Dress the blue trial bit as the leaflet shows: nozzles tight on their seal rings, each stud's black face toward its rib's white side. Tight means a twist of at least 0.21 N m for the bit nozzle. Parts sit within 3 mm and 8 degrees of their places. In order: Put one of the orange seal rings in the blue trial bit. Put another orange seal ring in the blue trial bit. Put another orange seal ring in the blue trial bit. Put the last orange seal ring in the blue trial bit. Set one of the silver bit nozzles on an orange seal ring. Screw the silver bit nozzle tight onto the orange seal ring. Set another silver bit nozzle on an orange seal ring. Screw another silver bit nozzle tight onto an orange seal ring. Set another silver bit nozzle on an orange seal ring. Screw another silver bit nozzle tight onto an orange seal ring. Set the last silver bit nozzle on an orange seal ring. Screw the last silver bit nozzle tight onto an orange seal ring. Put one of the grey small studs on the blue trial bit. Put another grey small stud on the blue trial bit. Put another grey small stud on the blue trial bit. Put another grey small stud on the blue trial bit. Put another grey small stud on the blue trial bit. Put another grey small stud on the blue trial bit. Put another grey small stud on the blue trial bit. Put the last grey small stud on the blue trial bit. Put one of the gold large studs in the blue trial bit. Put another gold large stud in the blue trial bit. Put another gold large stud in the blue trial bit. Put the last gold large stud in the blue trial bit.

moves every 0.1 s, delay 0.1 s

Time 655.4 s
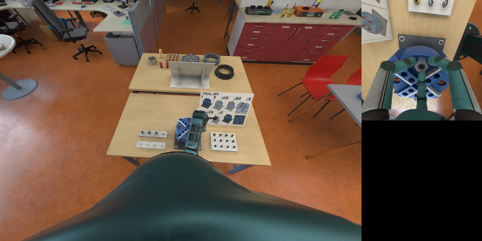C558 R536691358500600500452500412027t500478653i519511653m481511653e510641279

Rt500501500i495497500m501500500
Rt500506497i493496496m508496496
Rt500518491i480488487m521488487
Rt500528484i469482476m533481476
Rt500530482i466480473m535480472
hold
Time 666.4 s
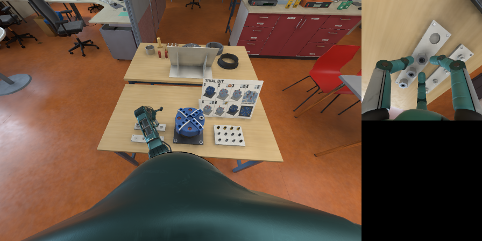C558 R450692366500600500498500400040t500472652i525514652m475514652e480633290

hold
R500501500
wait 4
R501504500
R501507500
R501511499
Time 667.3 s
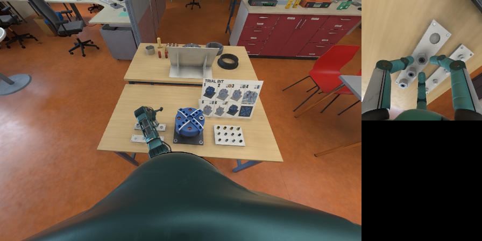C558 R451693366500600500498500400040t500472652i525514652m475514652e480633290

R500512499
R499511500
R499509501
R500506500
R501505499
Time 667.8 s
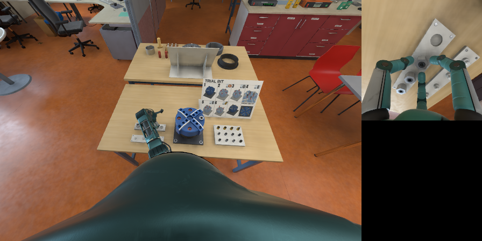C558 R450698366500600500498500400040t500472652i525514652m475514652e480633290

hold
R500501500
hold
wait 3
R500501500
hold
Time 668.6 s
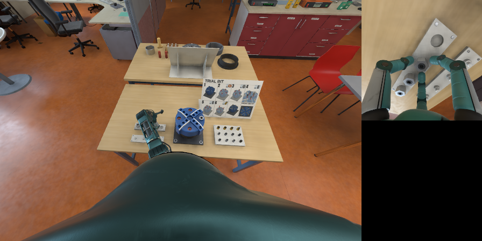C558 R450699366500600500498500400040t500472652i525514652m475514652e480633290

R500501500
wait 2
Rt500504500i496497500m504498500
hold
Rt500504500i496497500m504498500
Rt500504500i495497500m504498500
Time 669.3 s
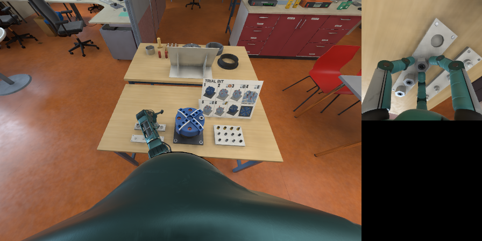C558 R450699366500600500498500400034t500475652i522513653m478513652e480633290

Rt500504500m504498500
Rt500504500i495497500m504498500
Rt500499500i499500500m504498500
Rm504498500
Rt500505498i493496496m505497497
Rt500510496i487493494m510494494
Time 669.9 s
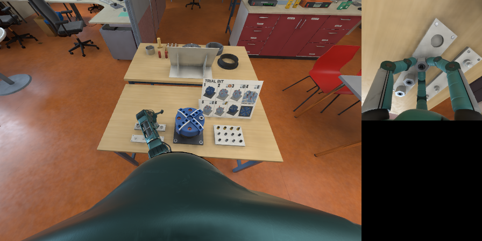C558 R450699366500600500498500400025t500478652i518511653m483510653e480633290

hold
Rt500509496i487493494m511494494
Rt500509497
R500498500
R500492500m510494495e500492500
R500483500e500483500
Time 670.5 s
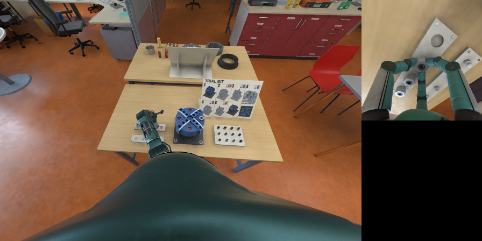C558 R451699366500600500498500400023t500479652i517510652m484509652e480632290

R500474501e500477500
R500472500t500510496i486493494m511494495e501478500
R500474500t500511495i485492492m513493493e501479500
R500477499t500512495i484491492m514492493e500479500
R500479500t500513494i482491491m515492492e500479500
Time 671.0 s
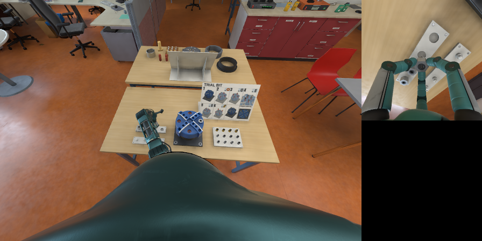C558 R450698366500600500498500400023t500479652i517510652m484509652e480632290

R500479500i482491491e500479500
R500483500i483491491e500479501
R500490500i483491491e500483501
hold
hold
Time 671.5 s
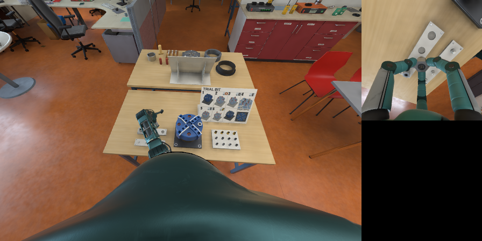C558 R450700366500600500498500400023t500479652i517510652m484509652e480633290

hold
hold
R505488500500501500500i482491491
R511476500500502500500i482491491m515492492
R519464502500503500500t500513494i482491491m515492492
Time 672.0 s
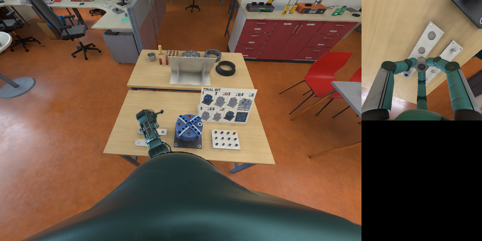C558 R452697366500600500497500400023t500479652i517510652m484509652e481634289

R524457503500504500500i482491491m515492492
R530454505500505500500i482491490m515492492
R534457506499505500500i482492490m515492492
R539463507499506500500i482492490m515492492
R542470507500506500500i482492491m515492492
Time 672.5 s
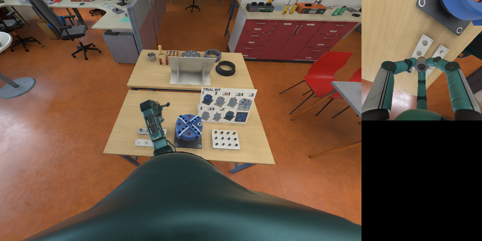C558 R466676368500600500490500401022t500479652i517510652m484509652e487634291

R547483507500506500500i482492491m515492492
R551494508499506500500i482492491m515492493
R552501509499506499500i482492491m515492493
R551502510500505499500i482492491m515492493
R551502510500505499500i482492491m515492492
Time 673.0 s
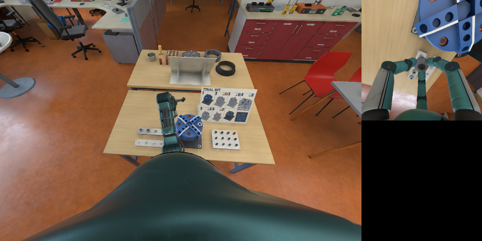C558 R488670372499600500480499402022t500479652i517510652m484509652e494634293

R551502510500505500500i482492491m515492492
R546501508501505500500i482492491m515492492
R540501505501504500500i482492491m515492492
R529503503500503499500i482492491m515492492
R520506502500502499500i482492491m515492492
